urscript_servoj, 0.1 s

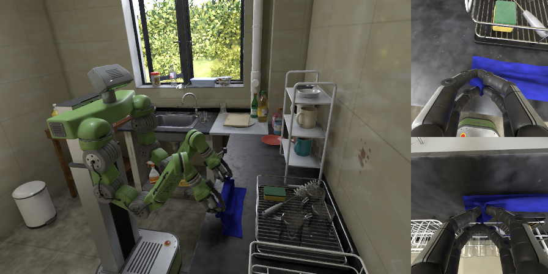R joints 1 -3 55 94 124 143 33, 574 -207 88, 58 -1 -82, 0 100 -1, 3, tips 18 -1 147, 18 17 147, -18 5 147, -18 -5 147. L joints -26 5 52 86 106 142 -125, 575 37 89, 58 5 -81, 9 -100 0, 0, tips 19 2 147, 18 -7 148, -18 -4 147, -18 14 147. Torso joints 517. Camera 715 -945 739, -22 89 -40, 98 21 -5
servoj([0.0193, -0.0509, 0.9648, 1.6335, 2.1589, 2.5019, 0.5694]) # right
rq_move(250) # right
set_thumb([0.018, -0.001, 0.147]) # right
set_index([0.018, 0.017, 0.147]) # right
set_middle([-0.018, 0.005, 0.147]) # right
set_ring([-0.018, -0.005, 0.147]) # right
servoj([-0.4616, 0.0788, 0.9123, 1.4953, 1.8428, 2.4777, -2.1893]) # left
rq_move(255) # left
set_thumb([0.019, 0.002, 0.147]) # left
set_index([0.018, -0.007, 0.148]) # left
set_middle([-0.018, -0.004, 0.147]) # left
set_ring([-0.018, 0.014, 0.147]) # left
set_torso([0.517])

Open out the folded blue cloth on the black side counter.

servoj([0.0202, -0.1557, 0.9666, 1.6925, 2.1401, 2.5227, 0.5601]) # right
rq_move(255) # right
set_thumb([0.019, 0.024, 0.130]) # right
set_index([0.018, -0.022, 0.124]) # right
set_middle([-0.018, -0.032, 0.121]) # right
set_ring([-0.018, 0.032, 0.121]) # right
servoj([-0.4808, -0.0224, 0.9294, 1.5387, 1.8228, 2.5137, -2.1908]) # left
set_thumb([0.019, -0.024, 0.130]) # left
set_index([0.018, 0.033, 0.120]) # left
set_middle([-0.018, 0.031, 0.121]) # left
set_ring([-0.018, -0.026, 0.123]) # left
